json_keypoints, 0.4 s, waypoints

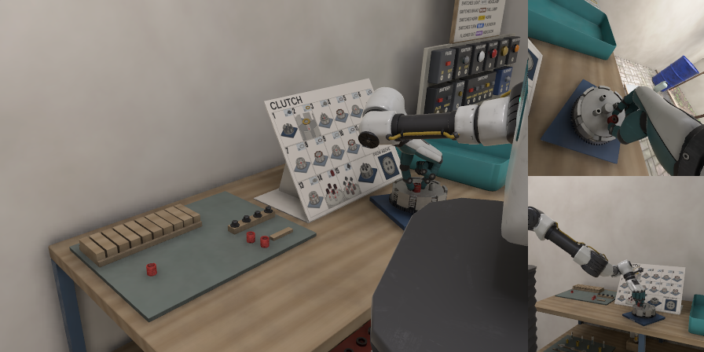R 231 -679 81, 1 -5 -100, -80 -60 2, 5, tips 14 33 123, 16 62 125, 7 45 63, -10 43 56, -22 42 51. Base. Camera 84 389 512, 42 -83 -37, -89 -46 -1
{"arm": {"points": [229.4, -673.3, 201.3, 240.7, -671.9, 81.1, 220.4, -686.9, 81.7], "thumb": [14.3, 33.1, 123.3], "index": [16.0, 62.1, 124.8], "middle": [7.0, 44.5, 62.7], "ring": [-10.4, 42.8, 55.6], "little": [-22.0, 42.0, 50.7]}, "base": [0.0, 0.0, 0.000]}

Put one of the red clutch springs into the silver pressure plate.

{"arm": {"points": [228.5, -672.6, 200.3, 241.1, -670.5, 80.2, 218.5, -687.3, 80.8], "thumb": [14.3, 30.6, 123.8], "index": [16.0, 64.5, 125.0], "middle": [6.9, 44.6, 62.7], "ring": [-10.7, 43.1, 55.2], "little": [-21.4, 41.5, 51.0]}, "base": [0.0, 0.1, 0.000]}
